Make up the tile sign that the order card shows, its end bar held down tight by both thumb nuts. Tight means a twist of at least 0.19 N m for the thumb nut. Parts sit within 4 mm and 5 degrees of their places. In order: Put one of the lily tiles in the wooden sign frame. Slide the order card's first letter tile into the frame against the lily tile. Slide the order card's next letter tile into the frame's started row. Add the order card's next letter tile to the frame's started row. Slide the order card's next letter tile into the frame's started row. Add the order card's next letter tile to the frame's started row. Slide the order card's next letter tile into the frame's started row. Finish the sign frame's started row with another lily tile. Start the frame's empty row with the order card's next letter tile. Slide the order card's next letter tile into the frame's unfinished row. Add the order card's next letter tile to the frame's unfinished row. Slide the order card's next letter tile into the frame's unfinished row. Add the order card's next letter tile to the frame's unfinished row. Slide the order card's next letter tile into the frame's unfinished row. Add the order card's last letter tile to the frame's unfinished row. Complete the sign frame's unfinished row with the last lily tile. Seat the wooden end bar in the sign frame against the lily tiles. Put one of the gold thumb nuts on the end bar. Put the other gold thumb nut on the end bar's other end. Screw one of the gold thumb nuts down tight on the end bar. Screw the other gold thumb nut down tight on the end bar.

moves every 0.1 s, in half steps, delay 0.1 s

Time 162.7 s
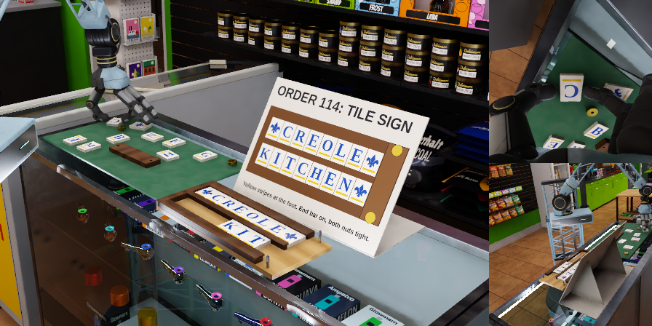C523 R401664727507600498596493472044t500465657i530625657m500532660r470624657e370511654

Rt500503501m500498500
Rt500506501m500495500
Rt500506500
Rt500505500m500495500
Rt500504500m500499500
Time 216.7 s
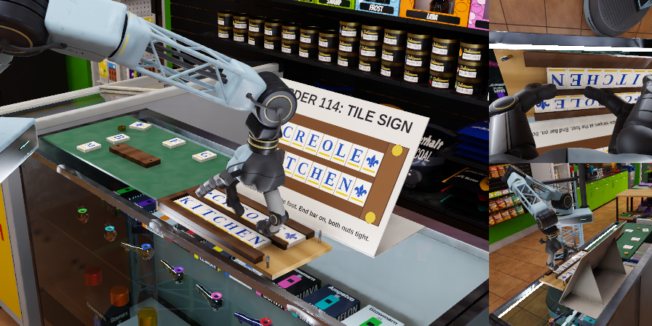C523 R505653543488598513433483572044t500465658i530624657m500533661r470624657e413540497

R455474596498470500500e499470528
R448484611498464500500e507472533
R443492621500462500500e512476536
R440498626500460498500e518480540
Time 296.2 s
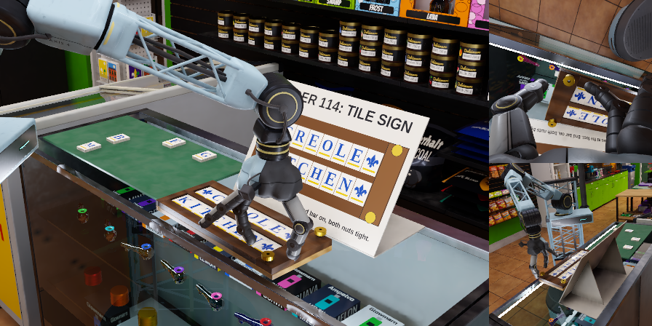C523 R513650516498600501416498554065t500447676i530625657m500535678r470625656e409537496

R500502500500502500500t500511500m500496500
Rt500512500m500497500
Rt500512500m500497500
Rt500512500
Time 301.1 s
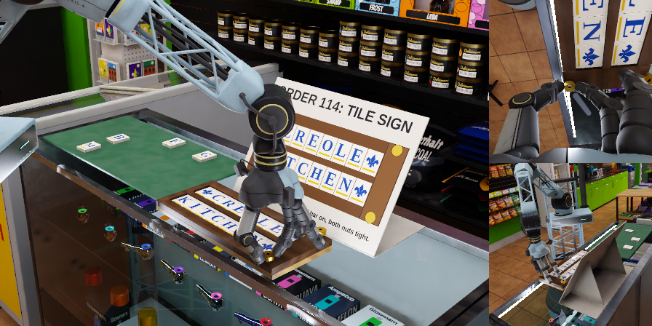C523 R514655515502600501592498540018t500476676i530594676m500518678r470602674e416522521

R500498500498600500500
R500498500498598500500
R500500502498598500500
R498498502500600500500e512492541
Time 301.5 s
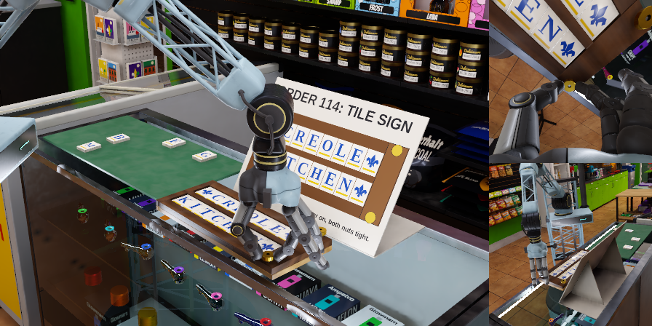C523 R514655515502600499598498479018t500476676i530594676m500518678r470602674e419520528

R500498502500604500500
R500498500500604500500
R500498502498604500500
R500500502498604500500
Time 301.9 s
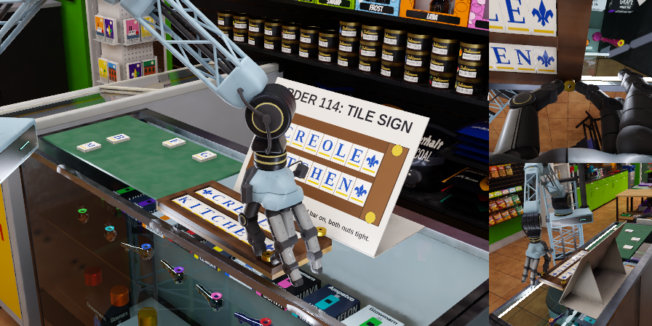C523 R514655515501600499560498420018t500476676i530594676m500518678r470602674e421518537

R500500502500604500500e516498542
R500498502500604500500m500489496r500506497
R500498500500578500500t500503499m500494498r500503498
R502496500t500499500m500499500r500499500
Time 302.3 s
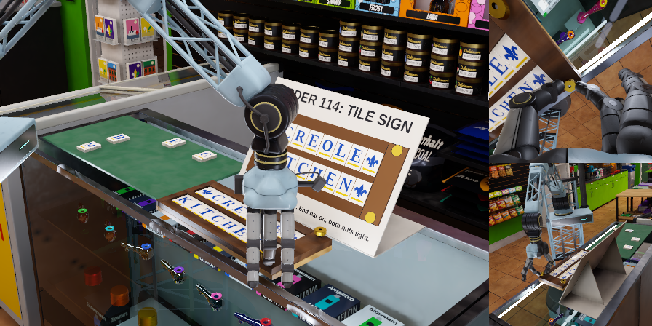C523 R514655515500600499491499400018t500477676i530594676m500518678r470603674e425518546

R500494500498482500500m500500499r500496503
R500494500500436500500t500499500m500500499r500499501
R500494500500406500500t500499500m500500499
R500498500500396500500t500498500i500504498m500502500r500503498e481500450
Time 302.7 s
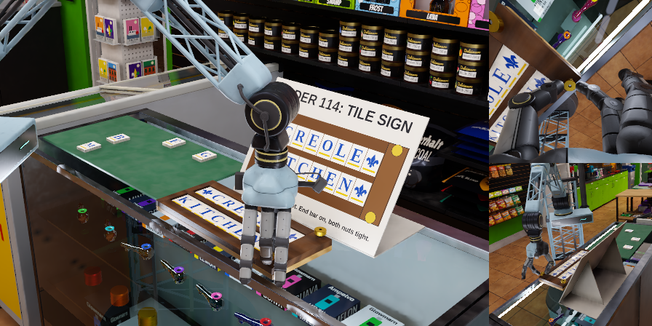C523 R514655515500600498493498400021t500476676i530594676m500520678r470602674e425517546

R500500500500396500500t500496500i500506497m500504500r500503498
R500500500500398500500t500497500i500508496m500505500r500505497
R500500500502398500500i500514492r500507495
R500500502502400502500t500501500i500515491r500513491
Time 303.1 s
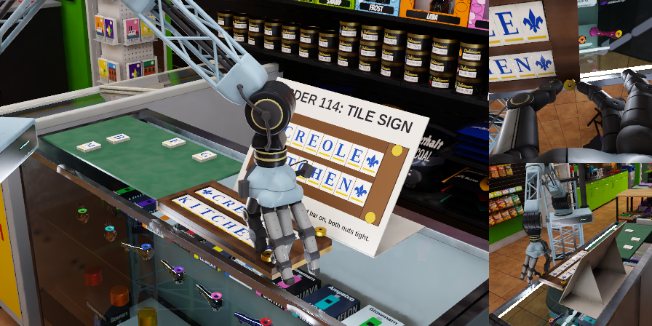C523 R514654515502600498561497421027t500473676i530599674m500523678r470603673e421517537

R500500500500400502500t500501500i500515491r500517487
R500500500500400500500i500511492
R500500500502400500500i500510492e483512448
R500500500502402500500i500507494r500508493
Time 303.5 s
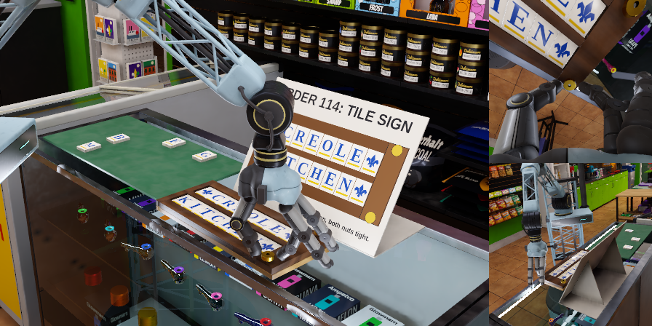C523 R514654515502600499598498480029t500473676i530617663m500525678r470617664e418519529

R500500500502402500500r500505496
R500502502500400500500r500505496
R500500500500400500500i500501499r500504497e487522452
R500500500500400500500
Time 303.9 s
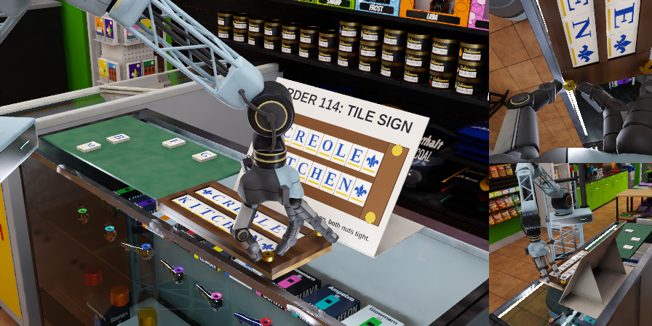C523 R514654515502600501588498548029t500473676i530624657m500525678r470623659e415522519

R498500500500402502500
R500500502500402500500
R500500502502400500500
R500500498502400500500e491532455
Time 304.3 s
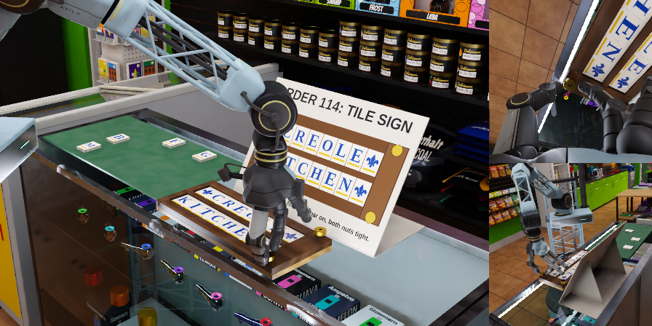C523 R514654516501600501536499593029t500473676i530624657m500525678r470624657e413526511

R500500498500400502500
R500502502500402500500
R500502502500402500500
R498504500500402500500e494534461
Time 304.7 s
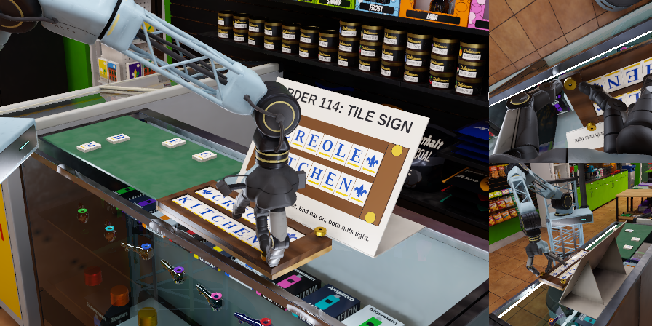C523 R514654515500600501466499594029t500473676i530624657m500525678r470625657e411532503

R500506500500406500500
R500508500500432500500
R500504500500468500500
Rt500504500m500496500
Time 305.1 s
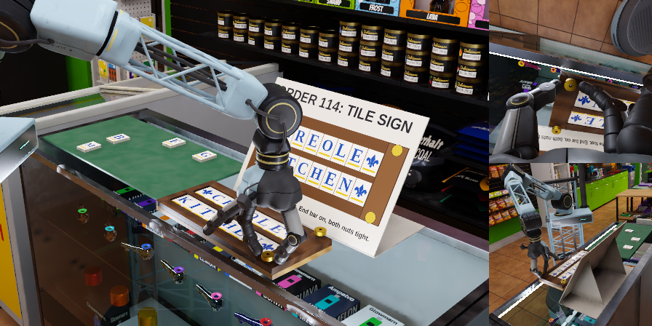C523 R514655515499600501418499557029t500473676i530624657m500525678r470625657e410538496

R500500502t500505500
Rm500496500
Rt500501500m500496500
Rt500501500m500499500
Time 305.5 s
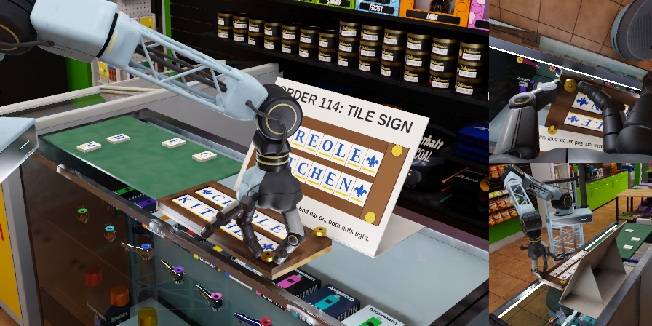C523 R514655515499600501416499554022t500476676i530624657m500522678r470625657e410539496

Rt500504499i500497503m500494498r500497503
Rt500508497i500494505m500489496r500493506
Rt500509497i500493506m500488496r500493506
Rt500510497i500492506m500488496r500492506
Rt500509497i500492506m500488496r500492506
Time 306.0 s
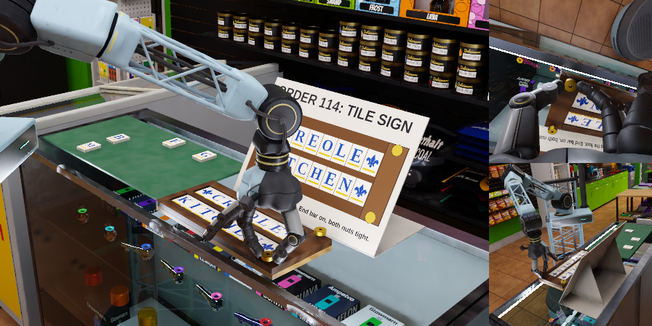C523 R514655515499600501416499554020t500477676i530619662m500520678r470618662e410539496

Ri500492506r500492506
Ri500492505r500492505
Ri500492505r500492505
R500500500500510500500i500492505r500492505
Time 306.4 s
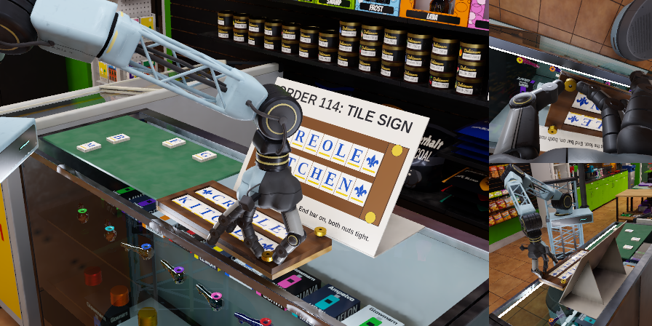C523 R514655515499600501416499554020t500477676i530609669m500520678r470608669e410539496

R500500500500544500500i500492505r500492505
R500498500500578502500i500492504r500493504
R500498500500594502500e507474529
R500500500500596500500i500495502
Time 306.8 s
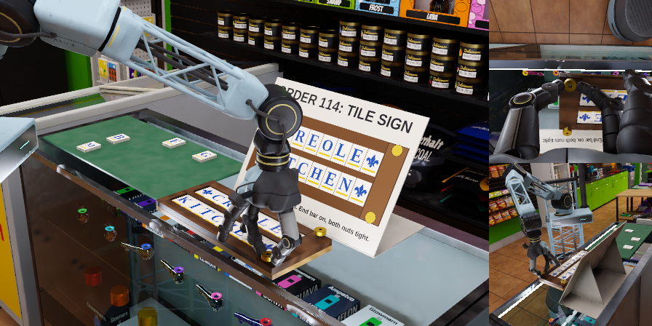C523 R514655515499600501441498581020t500477676i530599674m500520678r470600675e411536499

R498498500500598500500
R500498500500598500500
R500498500498598500500e506474537
R498500500498600500500
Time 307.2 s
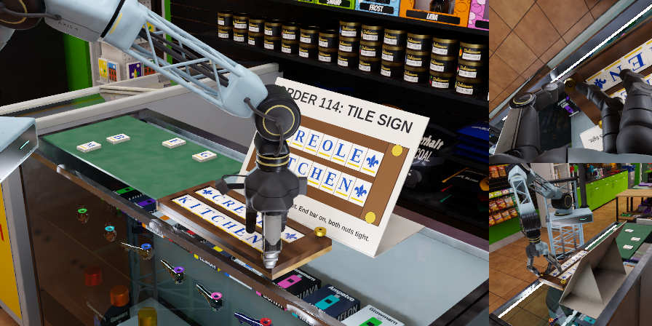C523 R514656515500600502505498600019t500477676i530596676m500520678r470599675e413531505

R500498502498600500500
R500498502500600500500
R500498502500600500500
R500498500500600500500
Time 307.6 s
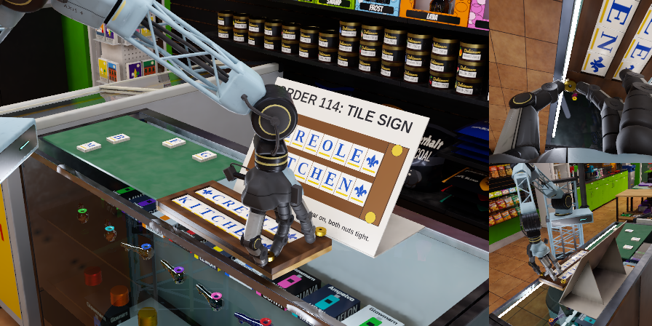C523 R514655515501600501569498573019t500477676i530596676m500520678r470599675e414526514

R500498502498600500500e512480541
R500498502498600500500
R502500500498600500500
R502498500500598498500
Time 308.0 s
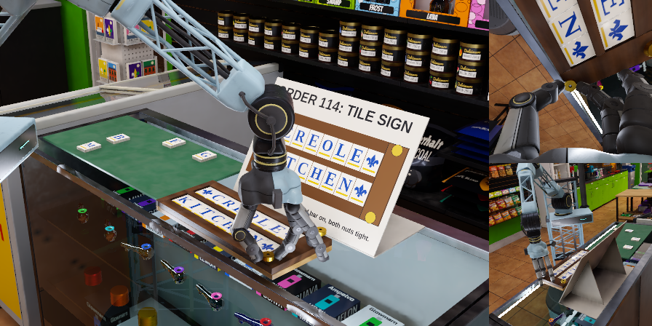C523 R514656515501600500599499511020t500477676i530596676m500520678r470599675e417522522

R502498502500598498500
R502498500498600500500
R502498500498602500500
R502498502498604500500e513494544
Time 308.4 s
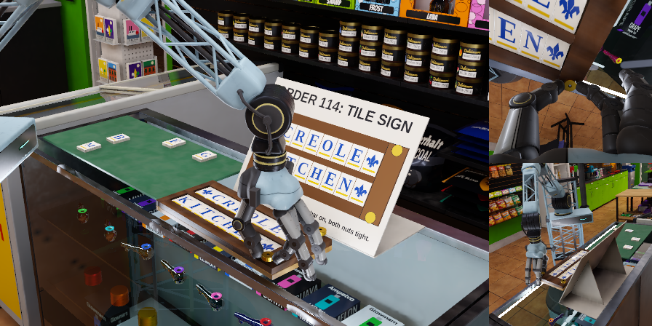C523 R514656515501600499583499444019t500477676i530596676m500520678r470599675e420519532

R502498500500604500500
R502500500500604500500
R502498500498604500500
R502498500498604500500
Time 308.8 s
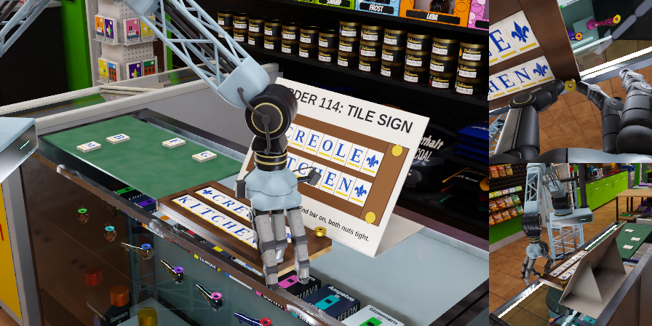C523 R513656515500600499524499403019t500477676i530596676m500520678r470599675e423518540

R502498498498588500500t500505499m500493498
R502496498498550500500t500501500m500499500
R502494498498500500500t500499500m500501500
R502494498500448500500
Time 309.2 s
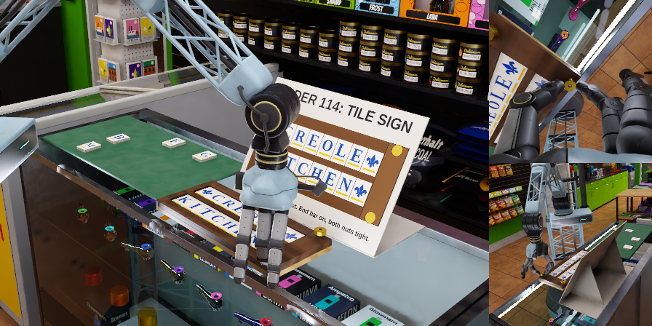C523 R514655515499600498475498403021t500476676i530596676m500521678r470599675e426518548

R500494498500414500500t500499499m500501499
R500498498500398500500e481498452
R500500500502394500500t500497500m500503500
R500500500502396500500t500498500i500505497r500505497
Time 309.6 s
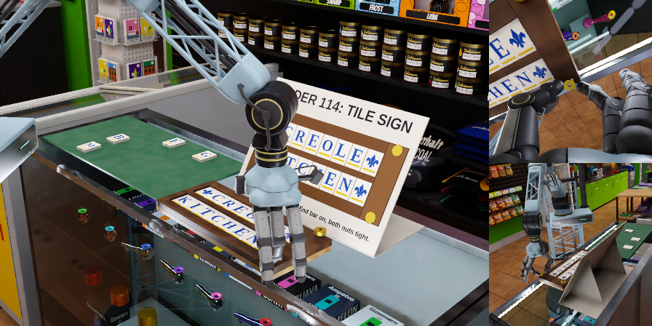C523 R514654515501600498533498406023t500475675i530596676m500522677r470599675e423517543

R500500500502398500500i500515491m500503500r500515491
R500500502500400500500i500520488r500516490
R500500502500400500500i500519488m500501500r500515489
R500500500502402500500i500511493r500512490
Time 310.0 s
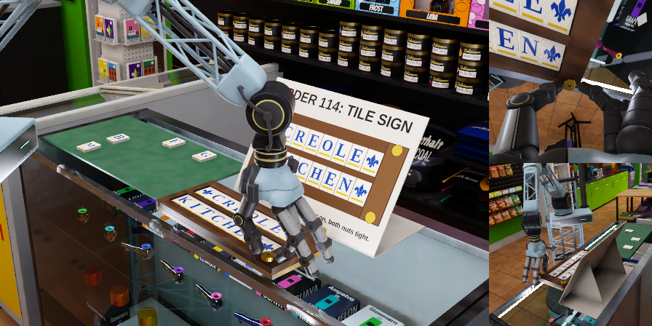C523 R514654515502600499587498451028t500473676i530612666m500525678r470613667e420518533

R500500500502402500500i500508494r500510492e485514448
R500500500500400500500i500506495
R500500500500400500500
R498500502502400502500
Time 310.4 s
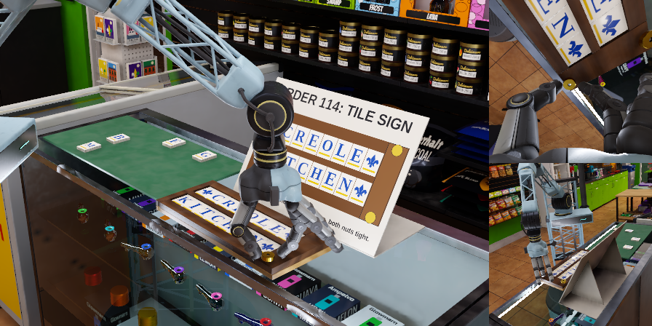C523 R514654515502600500598498519028t500473676i530622659m500525678r470624657e417520524

R500500500502402502500e487522450
R500500500502402500500i500501499
R500500500500400500500
R500500500500400500500
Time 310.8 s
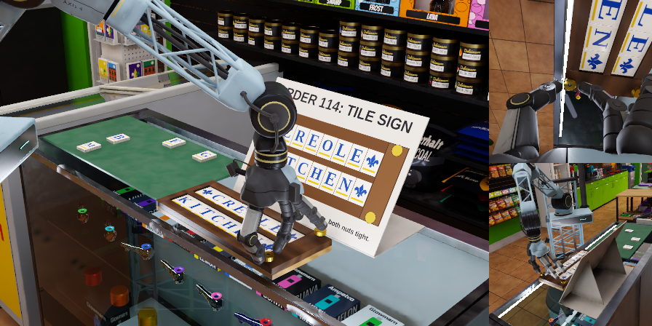C523 R514654515501600501563498578028t500473676i530624657m500525678r470624657e414524515

R500500500500400500500
R500502500502402500500e489530455
R500500502502402500500
R500502500502402500500
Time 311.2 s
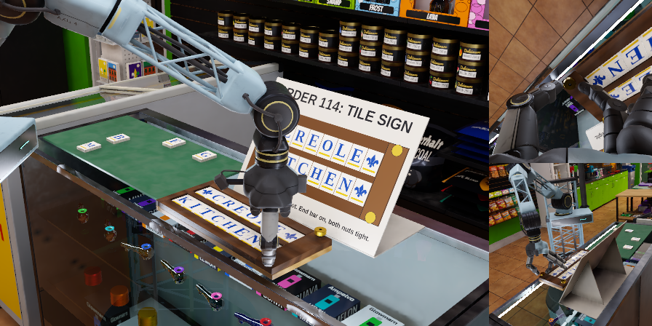C523 R514654515500600502498498600028t500473676i530625657m500525678r470624657e412529507

R500500500500400500500
R498504500500402500500e494532465
R498506500500404500500
R498508500500422500500
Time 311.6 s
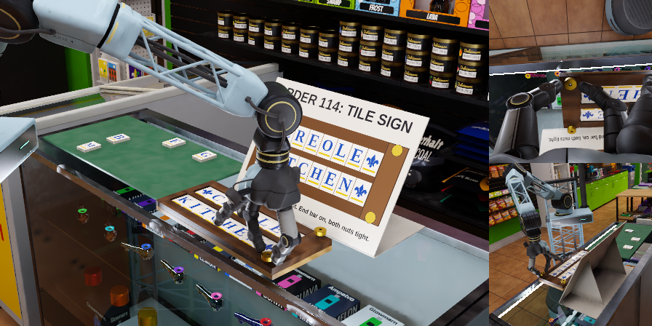C523 R514655515499600501434498575028t500473676i530625657m500525678r470624657e411535499

R500504500500456500500
R500502502t500502500m500498500
Rt500504500m500496500
Rt500504500
